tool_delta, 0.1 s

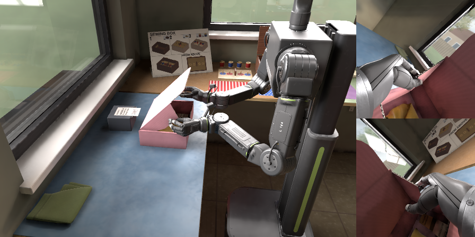R 9 617 1242, -98 0 -21, -21 0 98, 44, tips 12 12 105, 18 67 105, 4 69 105, -11 67 102, -23 68 91. L -33 616 984, -86 0 50, 50 -1 86, 1, tips 12 -30 105, 18 -44 106, 4 -45 105, -11 -40 102, -23 -40 92. Base. Camera 753, -1 52 85, 100 1 0

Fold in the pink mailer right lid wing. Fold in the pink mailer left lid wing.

R500500500500500500498t500499500i500500500m500497500r500500500l500500500 L500500500500500500499t501496499i500505498m500501499r500501500l500500500 B500500500
